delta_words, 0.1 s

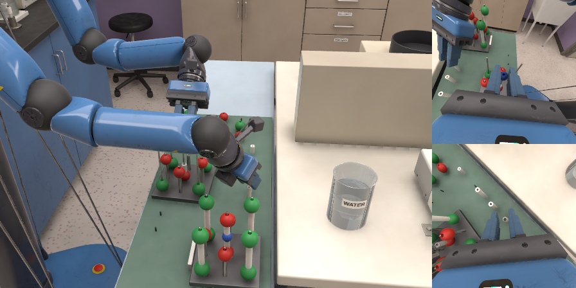R 66 624 764, 37 82 44, 76 0 -65, 23. L -87 547 847, -15 57 -81, -98 0 18, 18. Base. Camera 714, -1 57 82, 100 2 0

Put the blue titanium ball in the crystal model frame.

R left 1 down 11 L left 1 down 11 away 1 tipaway 0 close 10 B500500500
